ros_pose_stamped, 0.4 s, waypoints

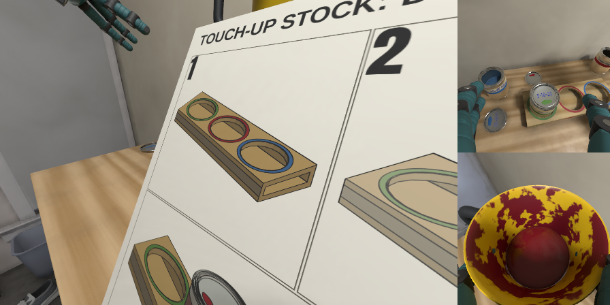R 494 96 345, 53 54 -65, 64 -76 -12, 115, tips 0 -62 147, 12 76 144, -12 65 147. L 477 429 314, 72 -33 -61, -42 -91 0, 126, tips 0 75 145, 12 -74 147, -12 -74 147. Base. Head 28 22. Camera 191 42 214, 82 44 -37, 47 -88 0
right_pose: {position: {x: 0.4937, y: 0.0962, z: 0.3451}, orientation: {x: -0.863, y: -0.286, z: -0.369, w: 0.191}}
right_gripper: {position: 0.1150}
right_thumb: {thumb_x: 0.0000, thumb_y: -0.0615, thumb_z: 0.1467}
right_index: {index_x: 0.0115, index_y: 0.0765, index_z: 0.1442}
right_middle: {middle_x: -0.0115, middle_y: 0.0647, middle_z: 0.1466}
left_pose: {position: {x: 0.4774, y: 0.4285, z: 0.3138}, orientation: {x: 0.876, y: -0.196, z: 0.430, w: 0.094}}
left_gripper: {position: 0.1261}
left_thumb: {thumb_x: 0.0000, thumb_y: 0.0751, thumb_z: 0.1455}
left_index: {index_x: 0.0115, index_y: -0.0741, index_z: 0.1465}
left_middle: {middle_x: -0.0115, middle_y: -0.0741, middle_z: 0.1465}
base: {forward: 0.0000, left: 0.0000, turn_left: 0.000}
head: {pan: 0.490, tilt: 0.384}

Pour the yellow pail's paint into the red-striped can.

right_pose: {position: {x: 0.4920, y: 0.0975, z: 0.3469}, orientation: {x: -0.863, y: -0.286, z: -0.370, w: 0.191}}
right_gripper: {position: 0.1003}
right_thumb: {thumb_x: 0.0000, thumb_y: -0.0306, thumb_z: 0.1463}
right_index: {index_x: 0.0115, index_y: 0.0723, index_z: 0.1464}
right_middle: {middle_x: -0.0115, middle_y: 0.0287, middle_z: 0.1476}
left_pose: {position: {x: 0.4758, y: 0.4298, z: 0.3141}, orientation: {x: 0.876, y: -0.196, z: 0.430, w: 0.095}}
base: {forward: 0.0086, left: -0.0215, turn_left: 0.016}
